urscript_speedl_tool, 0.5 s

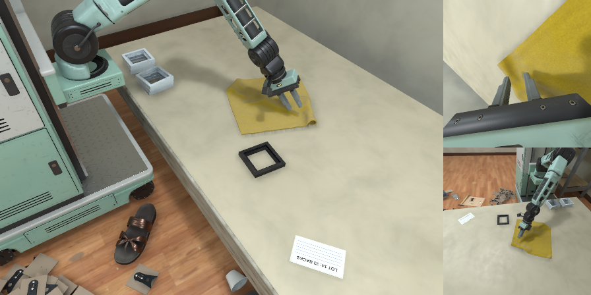R 248 724 909, 53 83 -14, -80 55 24, 29. Camera 781, 0 72 70, 100 0 0

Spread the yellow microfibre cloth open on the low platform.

speedl(in_tool([-0.003, 0.008, -0.040, -0.90, 0.01, -0.01]), a=5)
rq_move(172)
